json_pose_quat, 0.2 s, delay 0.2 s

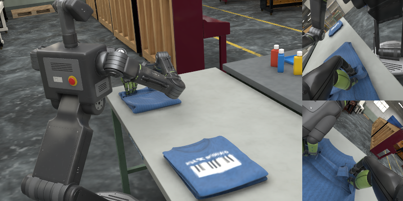R 544 -139 841, 1 0 -100, 69 72 1, 1, tips 15 36 125, 23 52 126, 3 52 126, -13 49 122, -28 50 109. L 411 -21 839, 0 1 -100, 67 74 0, 3, tips 15 -33 125, 20 -51 126, 5 -52 126, -13 -50 122, -28 -50 110. Base. Camera -1279 -1108 1611, 81 45 -39, 45 -89 -9
{"right": {"position": [0.544, -0.139, 0.841], "rotation": [0.003, 0.372, 0.928, 0.004], "gripper": 0.001, "thumb": [0.015, 0.036, 0.125], "index": [0.023, 0.052, 0.126], "middle": [0.003, 0.052, 0.126], "ring": [-0.013, 0.049, 0.122], "little": [-0.028, 0.050, 0.109]}, "left": {"position": [0.411, -0.021, 0.839], "rotation": [0.001, -0.358, -0.934, -0.003], "gripper": 0.003, "thumb": [0.015, -0.033, 0.125], "index": [0.020, -0.051, 0.126], "middle": [0.005, -0.052, 0.126], "ring": [-0.013, -0.050, 0.122], "little": [-0.028, -0.050, 0.110]}, "base": [0.000, 0.000, 0.000]}

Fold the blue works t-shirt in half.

{"right": {"gripper": 0.033, "thumb": [0.015, 0.024, 0.124], "index": [0.021, 0.070, 0.126], "middle": [0.004, 0.070, 0.125], "ring": [-0.012, 0.067, 0.122], "little": [-0.028, 0.070, 0.109]}, "left": {"gripper": 0.033, "thumb": [0.015, -0.024, 0.124], "index": [0.021, -0.071, 0.126], "middle": [0.004, -0.069, 0.125], "ring": [-0.012, -0.067, 0.121], "little": [-0.028, -0.069, 0.110]}}
